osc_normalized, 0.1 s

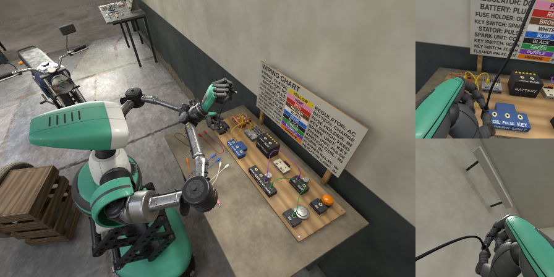R 598 -87 512, 94 -34 1, 0 4 100, 1, tips 18 35 106, 19 57 108, 6 45 63, -10 42 56, -22 42 51. L 615 87 157, 28 -62 -74, -93 -36 -5, 2, tips 20 -34 107, 19 -56 108, 6 -45 62, -10 -43 56, -22 -42 51. Base. Camera 223 -692 984, 26 65 -72, 89 -45 -8

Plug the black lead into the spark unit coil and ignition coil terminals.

[0.008, 0.019, -0.083, 0.104, 0.047, 0.002, 1.00, 0.000, 0.000, 0.000, 0.000, 0.000, 0.000, 0.000, 0.000, 0.000, 0.000, 0.000, 0.000, 0.000, 0.000, 0.000, 0.028, 0.097, -0.040, -0.014, -0.001, 0.026, 1.00, 0.000, 0.000, 0.000, 0.000, 0.000, 0.000, 0.000, 0.000, 0.000, 0.000, 0.000, 0.000, 0.000, 0.000, 0.000, 0.000, 0.000, 0.000]
